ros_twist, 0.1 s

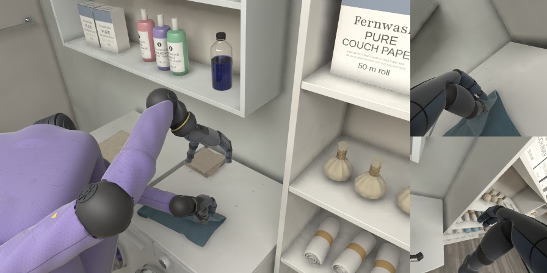R 490 73 510, 0 0 -100, 100 0 0, 83, tips 17 -11 104, 26 92 107, 7 92 107. L 483 264 93, 14 16 -98, -55 -80 -21, 0, tips 17 -29 107, 26 -45 108, 7 -45 108. Camera 478 -628 1062, 1 82 -57, 100 -4 -5

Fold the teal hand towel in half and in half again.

right_twist: {linear: {x: 0.000, y: 0.000, z: 0.000}, angular: {x: 0.00, y: 0.00, z: 0.00}}
right_gripper: {position: 0.083}
right_thumb: {thumb_x: 0.000, thumb_y: 0.000, thumb_z: 0.000}
right_index: {index_x: 0.000, index_y: 0.000, index_z: 0.000}
right_middle: {middle_x: 0.000, middle_y: 0.000, middle_z: 0.000}
left_twist: {linear: {x: -0.038, y: -0.060, z: -0.071}, angular: {x: 0.15, y: -0.20, z: 0.00}}
left_gripper: {position: 0.000}
left_thumb: {thumb_x: 0.000, thumb_y: 0.000, thumb_z: 0.000}
left_index: {index_x: 0.000, index_y: 0.000, index_z: 0.000}
left_middle: {middle_x: 0.000, middle_y: 0.000, middle_z: 0.000}
